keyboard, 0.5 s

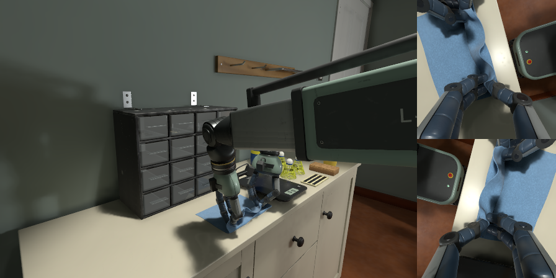R 162 325 628, -16 98 -16, -87 -6 48, 0, tips 0 -6 143, 12 7 145, -12 7 145. L 64 326 537, 17 97 15, 38 7 -92, 0, tips 0 7 145, 12 -5 147, -12 -5 147. Camera 1153, 0 20 98, 100 -1 0

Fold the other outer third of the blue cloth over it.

R> z13 thumb 0 -7 2 index 0 6 2 middle 0 6 2 L> f1 z14 thumb 0 10 2 index 0 -10 2 middle 0 -10 1
